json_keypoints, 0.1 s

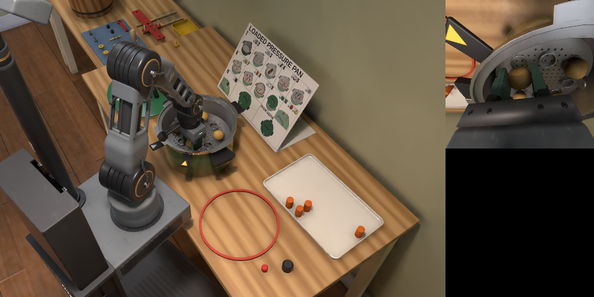R 352 69 136, 0 0 -100, 5 100 0, 38. Base. Camera -262 -660 1254, 46 44 -77, 69 -73 0
{"arm": {"points": [351.5, 69.9, 256.3, 350.2, 40.7, 136.4, 353.3, 98.3, 136.3]}, "base": [0.0, 0.0, 0.000]}

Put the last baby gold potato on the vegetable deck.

{"arm": {"points": [351.3, 69.6, 245.3, 350.3, 43.2, 125.3, 353.1, 95.9, 125.3]}}
